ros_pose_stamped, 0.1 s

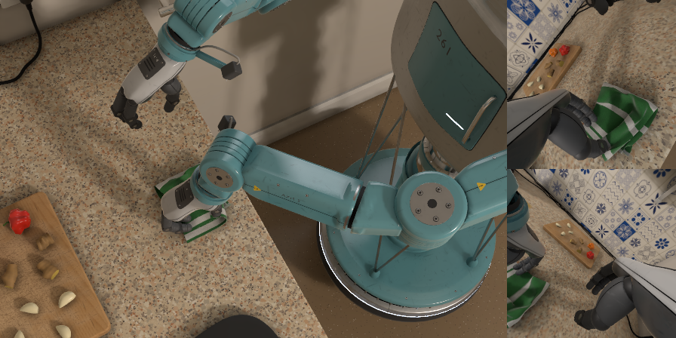R 602 -166 1033, 0 0 -100, 100 0 0, 42, tips 15 18 124, 21 75 125, 4 75 125. L 594 -13 924, -28 8 -96, -92 25 29, 36, tips 15 -21 125, 21 -71 125, 4 -73 125. Camera 788 434 2094, -24 -37 -90, -88 47 4
right_pose: {position: {x: 0.6018, y: -0.1656, z: 1.0327}, orientation: {x: 0.707, y: 0.707, z: 0.001, w: 0.000}}
right_gripper: {position: 0.0416}
right_thumb: {thumb_x: 0.0151, thumb_y: 0.0184, thumb_z: 0.1243}
right_index: {index_x: 0.0211, index_y: 0.0749, index_z: 0.1250}
right_middle: {middle_x: 0.0044, middle_y: 0.0751, middle_z: 0.1252}
left_pose: {position: {x: 0.5939, y: -0.0128, z: 0.9238}, orientation: {x: 0.603, y: -0.784, z: -0.117, w: 0.090}}
left_gripper: {position: 0.0358}
left_thumb: {thumb_x: 0.0150, thumb_y: -0.0211, thumb_z: 0.1245}
left_index: {index_x: 0.0209, index_y: -0.0710, index_z: 0.1251}
left_middle: {middle_x: 0.0043, middle_y: -0.0728, middle_z: 0.1253}

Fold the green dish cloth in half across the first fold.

right_pose: {position: {x: 0.6022, y: -0.1657, z: 1.0326}, orientation: {x: 0.707, y: 0.707, z: 0.001, w: 0.000}}
right_thumb: {thumb_x: 0.0151, thumb_y: 0.0190, thumb_z: 0.1242}
right_middle: {middle_x: 0.0044, middle_y: 0.0758, middle_z: 0.1256}
left_pose: {position: {x: 0.5909, y: -0.0110, z: 0.9205}, orientation: {x: 0.605, y: -0.787, z: -0.097, w: 0.075}}
left_gripper: {position: 0.0456}
left_thumb: {thumb_x: 0.0150, thumb_y: -0.0191, thumb_z: 0.1245}
left_index: {index_x: 0.0209, index_y: -0.0790, index_z: 0.1251}
left_middle: {middle_x: 0.0033, middle_y: -0.0778, middle_z: 0.1253}
